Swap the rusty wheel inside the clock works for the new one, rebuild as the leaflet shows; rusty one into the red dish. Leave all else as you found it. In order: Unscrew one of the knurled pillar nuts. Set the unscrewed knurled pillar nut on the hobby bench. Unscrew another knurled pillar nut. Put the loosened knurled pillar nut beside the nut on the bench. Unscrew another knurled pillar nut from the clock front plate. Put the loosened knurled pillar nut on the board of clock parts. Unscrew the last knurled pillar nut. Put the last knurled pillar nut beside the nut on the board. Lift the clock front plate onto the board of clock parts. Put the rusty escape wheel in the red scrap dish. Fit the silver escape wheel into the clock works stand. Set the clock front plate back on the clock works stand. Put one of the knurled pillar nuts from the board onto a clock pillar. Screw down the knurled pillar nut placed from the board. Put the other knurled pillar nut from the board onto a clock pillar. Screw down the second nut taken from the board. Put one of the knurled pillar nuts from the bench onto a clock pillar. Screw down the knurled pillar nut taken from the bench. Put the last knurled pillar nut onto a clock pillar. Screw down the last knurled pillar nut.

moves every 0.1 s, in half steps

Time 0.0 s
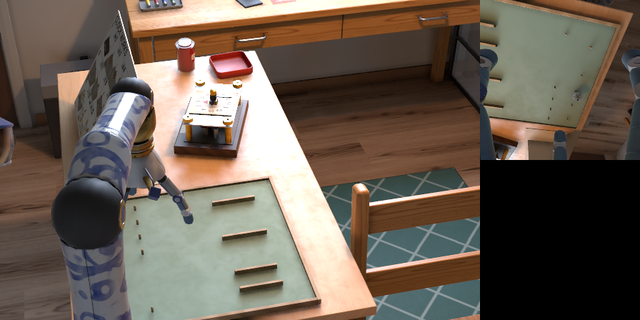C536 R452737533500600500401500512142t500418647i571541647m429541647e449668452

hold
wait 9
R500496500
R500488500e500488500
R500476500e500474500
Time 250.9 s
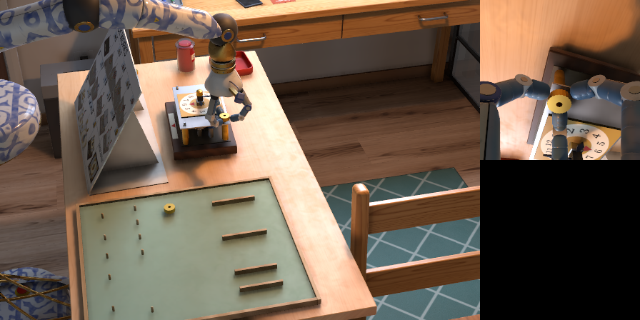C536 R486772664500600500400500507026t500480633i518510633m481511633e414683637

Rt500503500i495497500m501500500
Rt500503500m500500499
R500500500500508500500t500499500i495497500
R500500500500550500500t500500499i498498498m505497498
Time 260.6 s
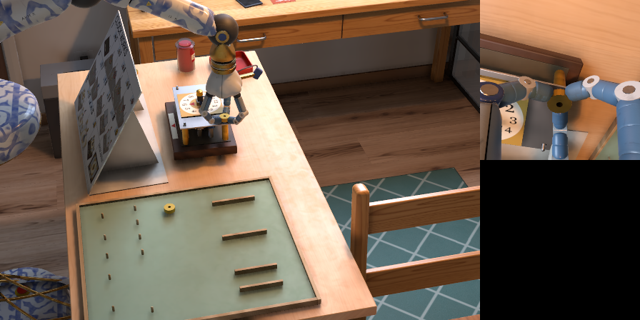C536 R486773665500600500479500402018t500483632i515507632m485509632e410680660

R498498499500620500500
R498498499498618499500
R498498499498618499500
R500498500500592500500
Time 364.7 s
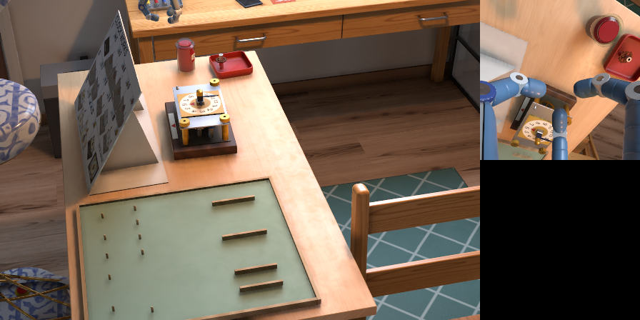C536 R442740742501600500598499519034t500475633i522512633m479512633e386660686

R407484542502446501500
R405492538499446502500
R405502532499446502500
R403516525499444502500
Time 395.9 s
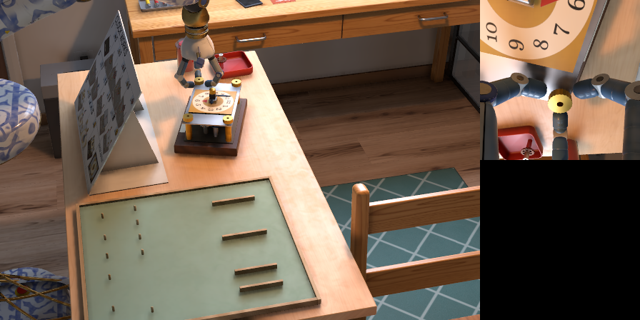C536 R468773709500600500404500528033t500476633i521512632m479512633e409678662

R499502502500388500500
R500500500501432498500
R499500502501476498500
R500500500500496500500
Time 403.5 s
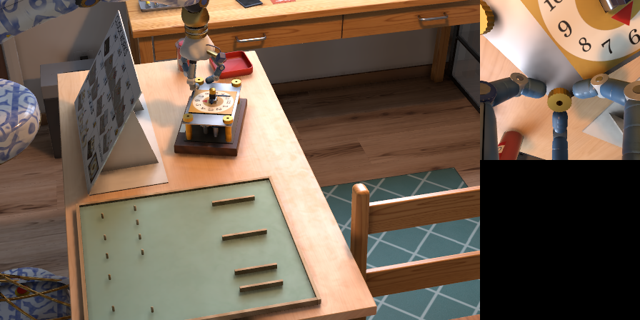C536 R467773709500600500403500475033t500475633i521512633m479512632e410680660

Rt500504500i498499500m502499501
Rt500506500i496498500m504498501
Ri496498500
Rt500504500i496497500m505497500
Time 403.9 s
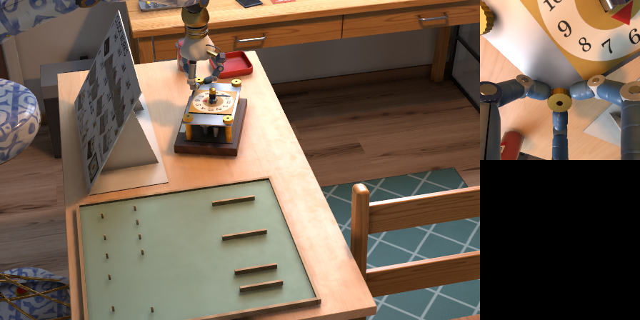C536 R467773709500600500403500475024t500481633i517510633m483510633e410680660

Rt500503500i496497500m505497500
Rt500499500i496497500m505497500
R500498500500508500500t500500499i498499499m503498498
R500500500500548500500t500505497i493496496m508495495
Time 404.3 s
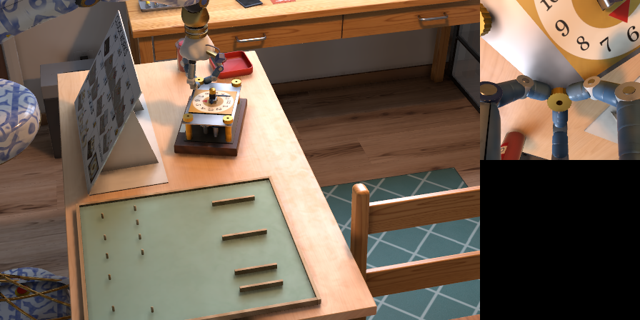C536 R467773709500600500402500482019t500481633i515508633m486509633e410680660

R500500500500590500500t500509495i489494492m511494491
R500498500500610500500t500509495i488494492m512492491
R501498498500614500500t500509495
R501498498500614500500m510492492
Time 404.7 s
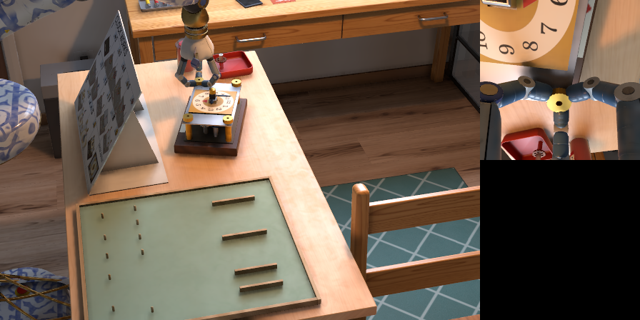C536 R467773710500600501420500559017t500482632i514508632m487509632e409678663

R500498497500616500500
R500498497500614500500
R500498497499614502500
R500498497499616502500
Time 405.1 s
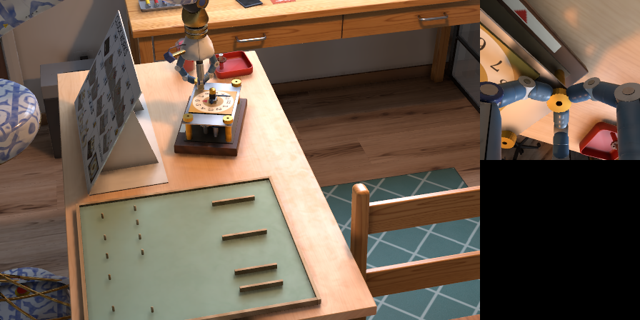C536 R468773710500600500493500600018t500482632i513509632m486510633e406676668

R501498498500614500500
R500498497500616500500
R500498497500616500500
R500498497500616500500
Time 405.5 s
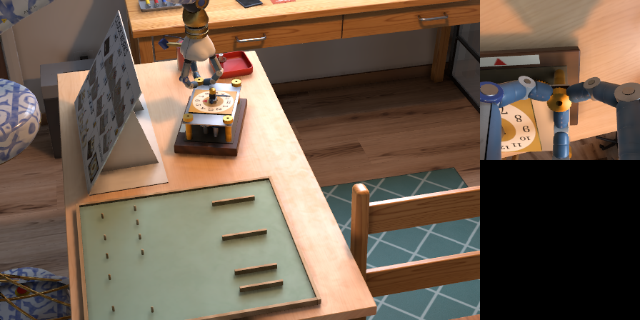C536 R468773709500600500572500570018t500482632i514509632m486510633e404675673

R500498497500610500500
R498498499500590500500
R498498499500570500500
R498498499500558500500
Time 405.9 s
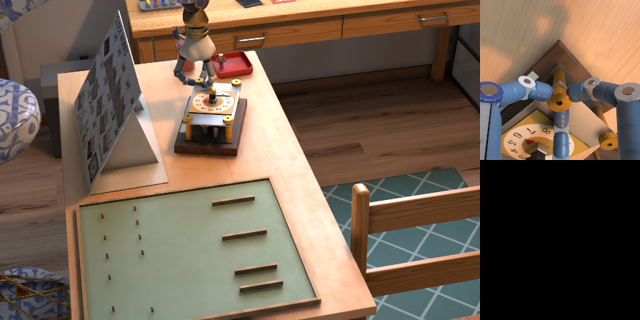C536 R468773709500600500599500513018t500482632i514509632m486510633e402675677

R497498497500556500500
R497498497500558500500
R498500499500558500500
R498500499500556500500
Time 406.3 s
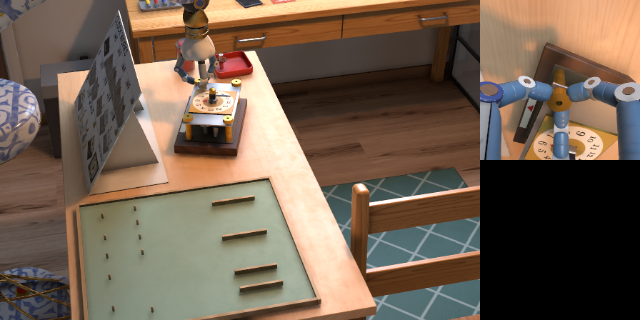C536 R468773709500600500596500471018t500482632i514509632m486510633e401675679

R498498499500556500500
R498498499500556500500
R497498500500556500500
R497498500500558500500
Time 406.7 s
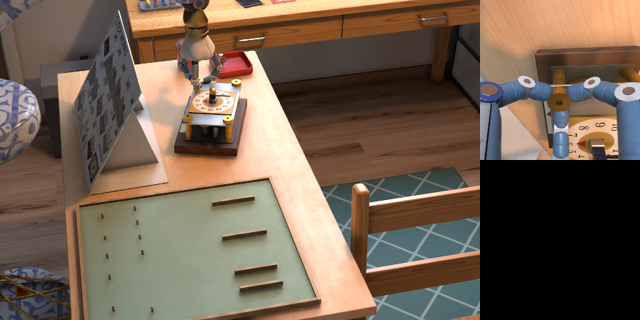C536 R467773709500600500575500433018t500482632i514509632m486510633e400675681

R497498500500556500500
R497498500500556500500
R497498500500558500500
R497498500500558500500
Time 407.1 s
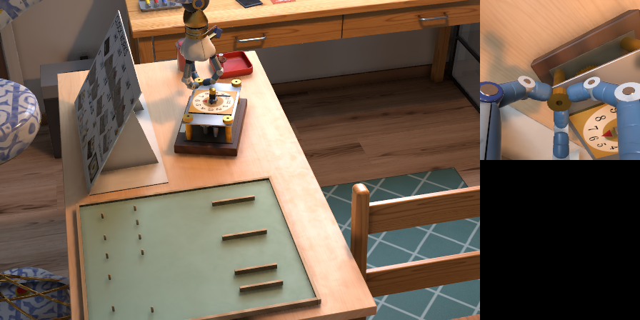C536 R467773709500600500540500408018t500482632i514509632m486510633e398676684

R497500500500556500500
R497500500500556500500
R499498502500556500500
R500498500500556500500
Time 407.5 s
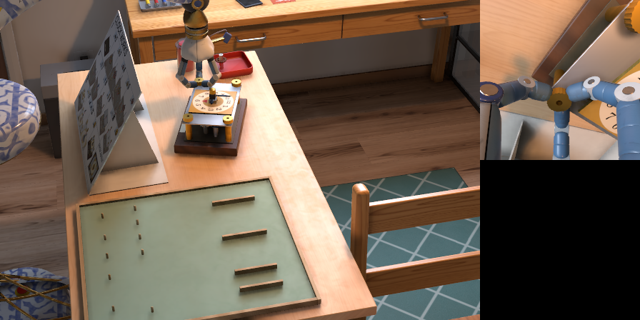C536 R467773709499600500498500400018t500482632i514508632m487510633e397677686

R500498500500558500500t500508495i490494493m508490493
R500498500500558500500t500507496i491495494m507491494
R500498500500556500500t500508495i490495493m508490493
R500498500500540500500t500509494i488495492m509489492
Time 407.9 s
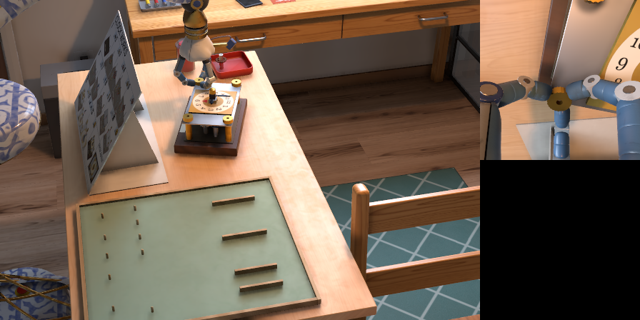C536 R467773709499600501458500409019t500482633i516507633m487510633e396677688

R500500500500482500500i487495492
hold
Rm509489492
hold
hold
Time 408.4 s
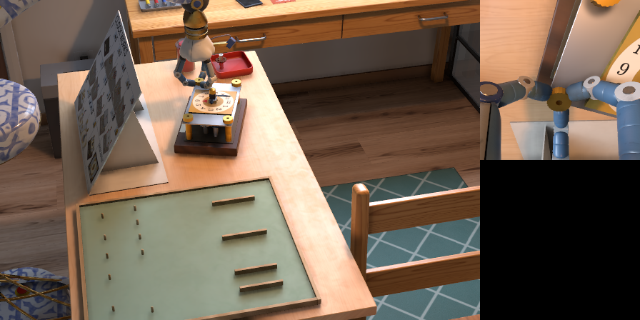C536 R467773709499600501469500405019t500481633i515508633m486510633e396677687

Rt500505497i493497496m506494496
Rt500501500i499500500m501499500
Rt500499500i501500500m499500500
Rt500499500i501501500m499501500
Rt500497500i502501500m498501500
Rt500496500i504502500m495502500
Rt500495500i506503500m493503500
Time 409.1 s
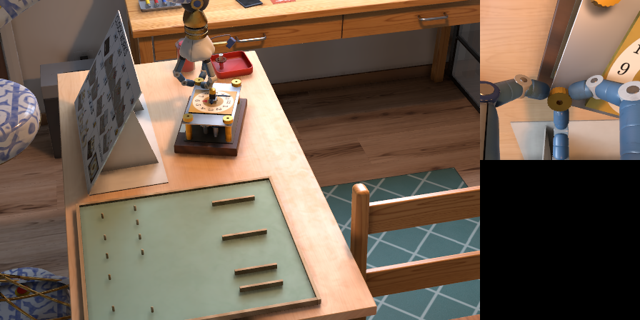C536 R467773709499600501469500405026t500478633i518510633m483511633e396677687

Ri505503500m494502500
hold
hold
hold
hold
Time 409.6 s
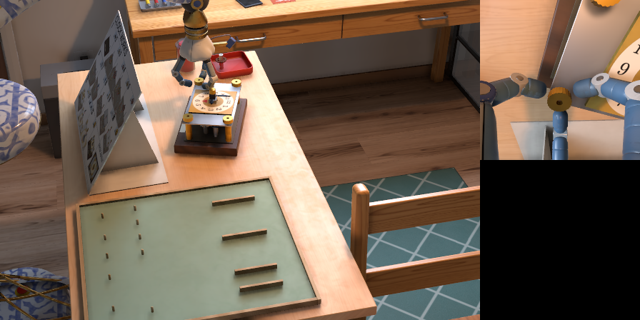C536 R467773709499600500469500405034t500475633i522512633m478513633e396677687

R500488500
R500466500
R491440495500486500500
R476420488500458500500
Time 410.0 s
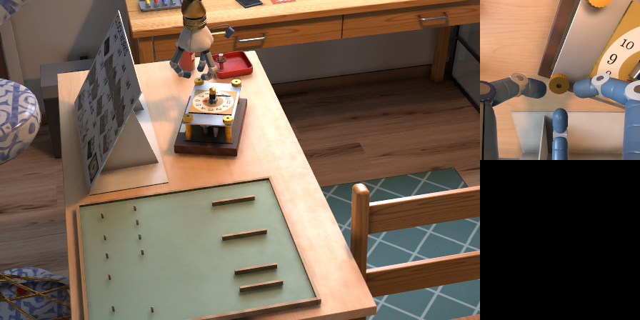C536 R466764708500600501477501403034t500475633i522512633m478513633e395673686

R460414479500436500500
R444420471500426500500
R439436470499426502500
R450452476499426502500
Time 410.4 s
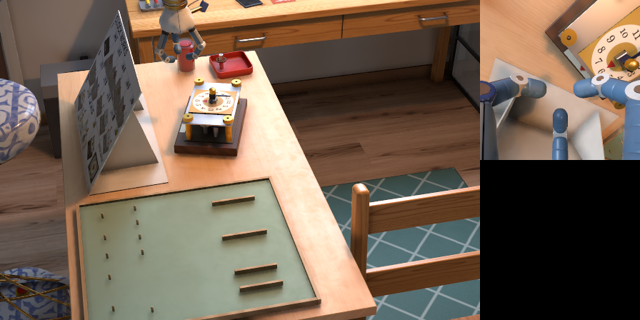C536 R455748703500600501530501404034t500475633i522512633m478513633e385654680

R466470484499440502500
R484488491499470502500
R496498499499492502500
hold
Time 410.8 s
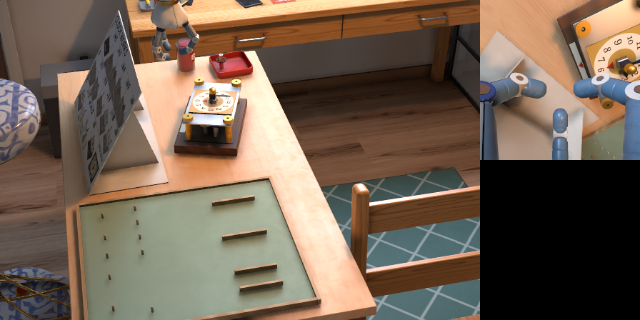C536 R452746701500600500549500413034t500475633i522512633m478513633e382649676

hold
hold
hold
hold
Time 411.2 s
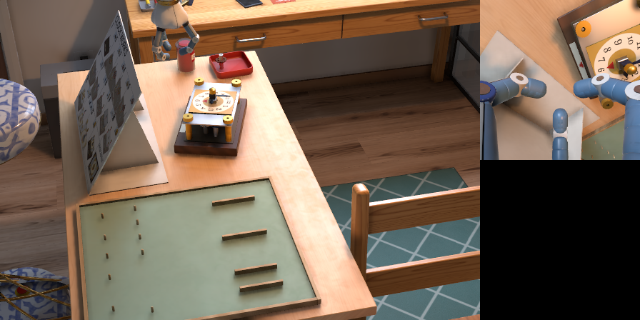C536 R452746701500600500549500413034t500475633i522512633m478513633e382649676

hold
hold
hold
hold
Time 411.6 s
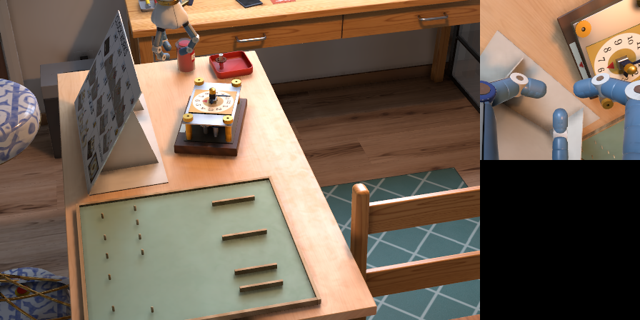C536 R452746701500600500549500413034t500475633i522512633m478513633e382649676

done
